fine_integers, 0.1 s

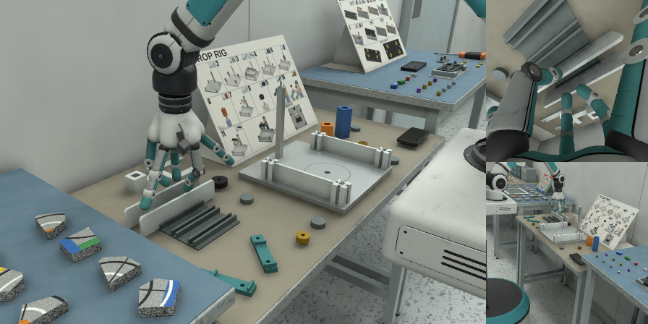R 597 133 84, 5 0 -100, 100 -1 5, 31, tips 0 -24 147, 112 -37 130, 14 19 147, -14 19 147, -113 -36 129. Base. Camera 36 642 471, 56 -71 -42, -79 -62 0
59718,13262,8352,22076,21798,540,3109,0,-2365,14685,11173,-3663,13016,1356,1883,14655,-1405,1919,14666,-11268,-3616,12924,0,0,0

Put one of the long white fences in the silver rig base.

59643,13224,7751,22072,21798,541,3123,0,-2371,14683,11299,-3709,12889,1293,1817,14632,-1420,1923,14663,-11224,-3633,12990,-3,2,-3
